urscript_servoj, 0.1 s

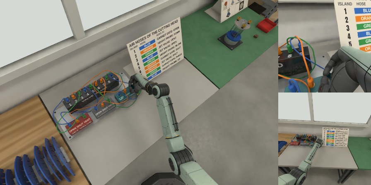R joints 16 31 78 21 -65 23, 814 -88 52, 27 51 -82, 88 -47 0, 0, tips 23 45 129, 25 67 131, 8 52 89, -13 48 79. Torso joints 614. Base. Camera 384 187 948, 36 -30 -88, -52 -85 7
servoj([0.2795, 0.5484, 1.3626, 0.3619, -1.1311, 0.4054])
rq_move(255)
set_thumb([0.023, 0.045, 0.129])
set_index([0.025, 0.067, 0.131])
set_middle([0.008, 0.052, 0.089])
set_ring([-0.013, 0.048, 0.079])
set_torso([0.614])
set_base([0.000, 0.000, 0.0000])

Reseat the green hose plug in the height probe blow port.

servoj([0.2834, 0.5577, 1.3928, 0.3579, -1.1678, 0.4168])
set_middle([0.008, 0.053, 0.089])
set_base([0.000, 0.000, 0.0001])
